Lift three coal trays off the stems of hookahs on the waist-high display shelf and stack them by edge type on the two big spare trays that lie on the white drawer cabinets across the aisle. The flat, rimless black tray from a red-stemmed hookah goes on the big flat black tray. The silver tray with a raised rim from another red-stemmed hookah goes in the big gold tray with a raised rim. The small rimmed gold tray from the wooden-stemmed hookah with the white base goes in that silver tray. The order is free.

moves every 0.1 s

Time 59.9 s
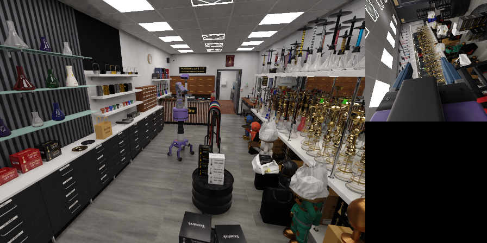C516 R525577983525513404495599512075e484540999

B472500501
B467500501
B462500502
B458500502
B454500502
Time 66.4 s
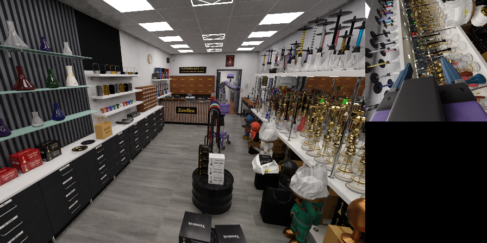C516 R819577999541513410493599511075e763540999

B477542505
B479536505
B482531504
B486525503
B490519502
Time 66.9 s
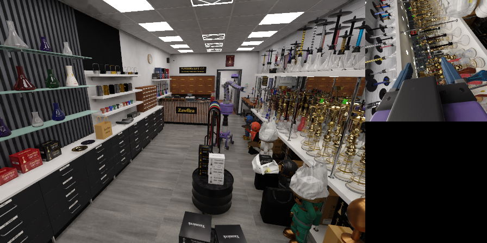C516 R847577999543513411493599511075e785540999

B493512502
B496506501
B500505501
B505510503
B508521507
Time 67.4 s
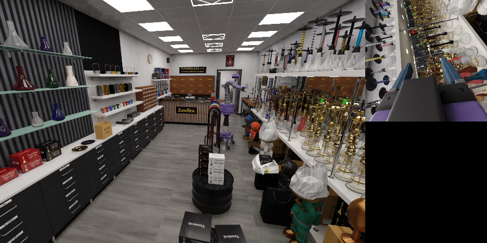C516 R851576999543512411493599510075e790540999

B512532510
B515542512
B518549515
B520554517
B521558518
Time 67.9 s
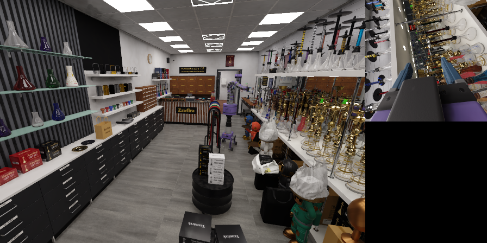C516 R875576999548513413492599510075e811541999

B522560519
B523561520
B522559519
B521556518
B519552516
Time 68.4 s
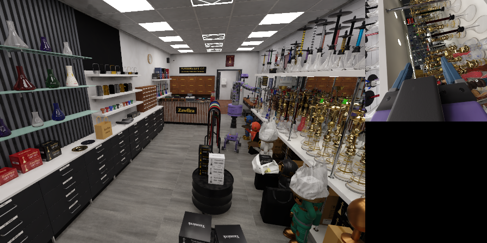C516 R907577999554513417491599510075e834540999

B516546514
B513538512
B511528509
B507517506
B503507503
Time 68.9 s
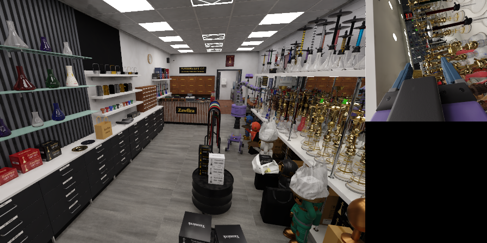C516 R927577999557513419491599510075e847540999

B504501502
B511499505
B521499510
B529499514
B537499518
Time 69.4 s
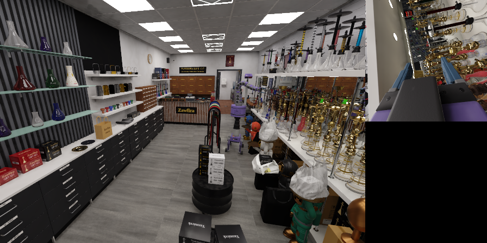C516 R925576999560513421491599509075e846540999

B545499522
B552498526
B557498529
B561497531
B565497532
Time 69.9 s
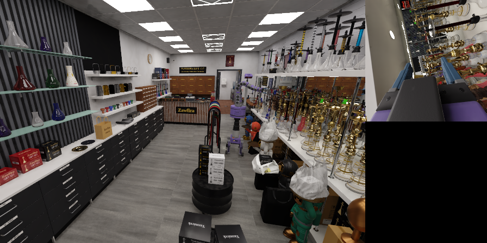C516 R927576999567513427490599508075e840540999

B567498533
B569498534
B569498535
B567498534
B566498533
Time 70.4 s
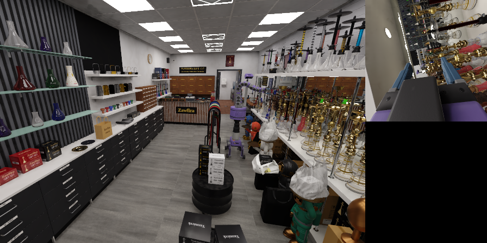C516 R931576999576513437489599507075e834540999

B562498531
B557498528
B551498525
B545498522
B538498519
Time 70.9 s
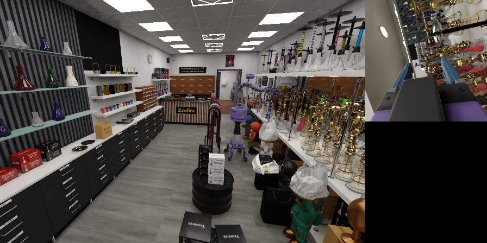C516 R936577999583513445488599506075e833540999

B529498515
B521499511
B513499506
hold
hold
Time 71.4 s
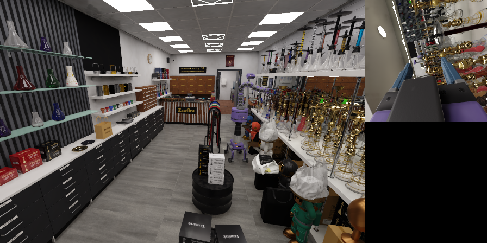C516 R938577999584513448488599505075e833540999

hold
hold
hold
hold
R505505495
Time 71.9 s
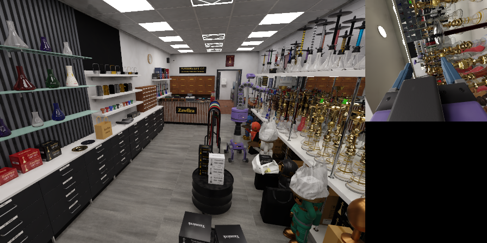C516 R938577999584513448488599505075e833540999

R512512488500501500500
R519519481
R524523480500501500500
R526525478500501500500
R525523478500502500500
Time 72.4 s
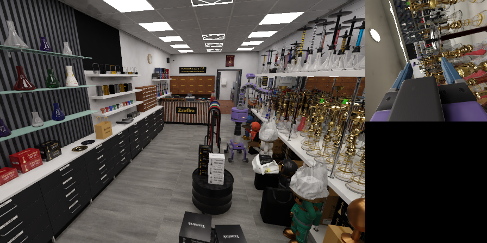C516 R948586999584513447488599506075e846547999

R519518481
R513515487
R505506494
hold
R498498502
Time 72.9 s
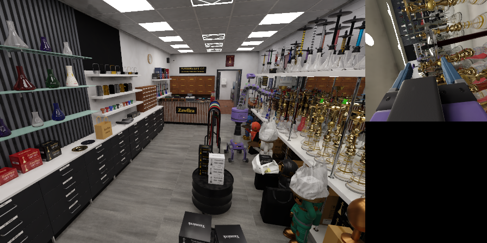C516 R957594999583513446488599506075e853553999

hold
R500501501500500500463
R505509498
R511518493
R516524488
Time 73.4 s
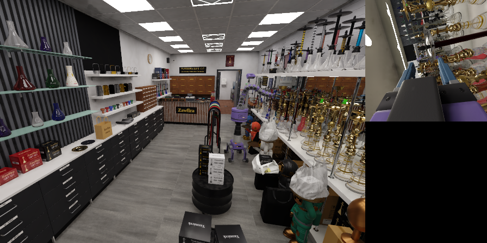C516 R959598998583513446488599506056e857556999

R519522486499501500500
R520516486
R521508486
R520502486
R519502488
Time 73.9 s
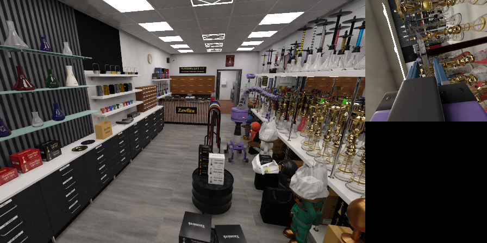C516 R972607989582513445488599506038e869565999

R515499491
R511498493
R505499497
hold
hold
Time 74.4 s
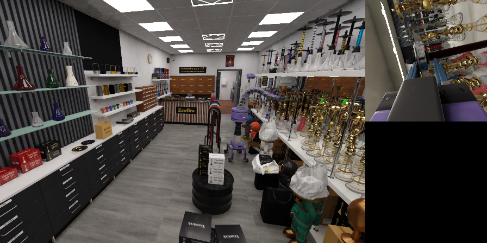C516 R978608985582513445488599505038e875568999

R498497502500500499462
hold
hold
hold
hold
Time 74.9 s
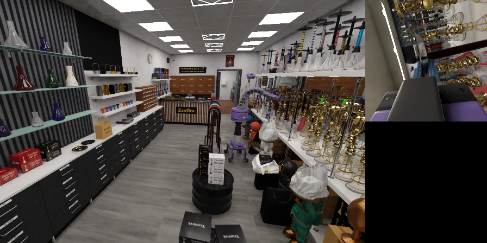C516 R978607986582513445489599506017e874568999

hold
hold
hold
R499490502
R499482502
R498476501
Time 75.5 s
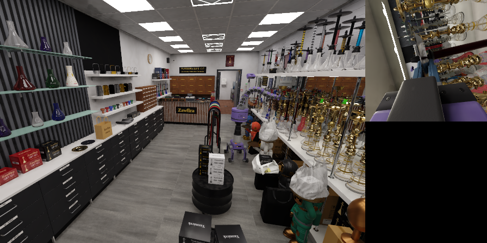C516 R978604986582513445488599506016e874566999

R498474500
R498472500
R498473501
R498471503
R497471504
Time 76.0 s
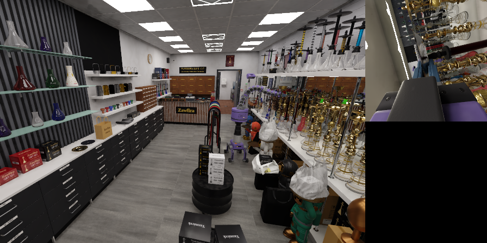C516 R977589985582513445488599506016e873558999

R497480503
hold
hold
hold
R489496508
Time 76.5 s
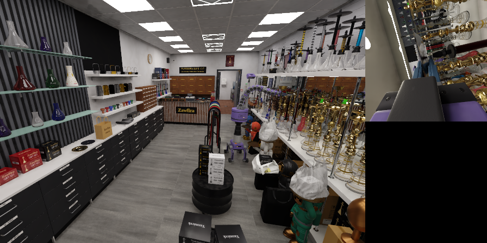C516 R977586986582513445488599506016e872556999

R478494515
R469492521
R464494525
R461492525
R461494525
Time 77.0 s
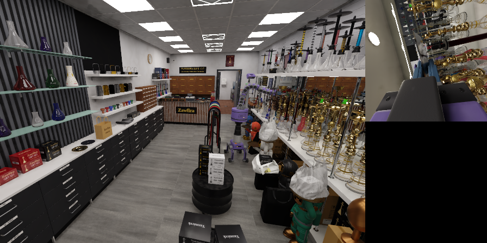C516 R959583998583512445489599505016e856549999

R462493525e470487520
R463491525499500500500
R463489527499500499500
R464488526499499499500
R470489522499499499500
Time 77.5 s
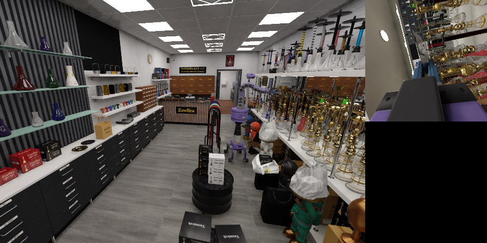C516 R940578999583510445491599504016e836543999

R477492516
R489495508
R496497503
hold
hold
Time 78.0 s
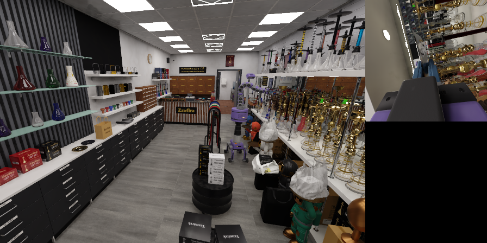C516 R935577999583510445491600504016e830542999

hold
B496500497
B488501493
B479501488
B470502484
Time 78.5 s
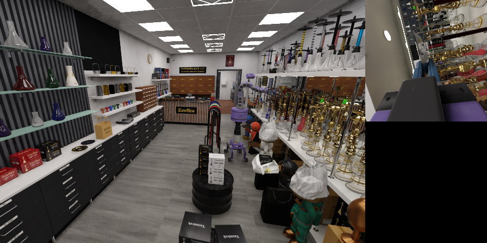C516 R933577999582510444491599504016e830542999

R499498504 B462503480
B455504475
B449504471
B444505468
B439506466
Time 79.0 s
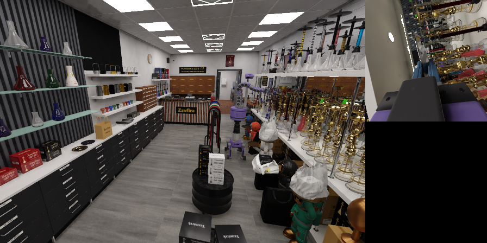C516 R926577999575510435491600505016e830542999

B434506463
B432506462
B432506462
B430507461
B433506462
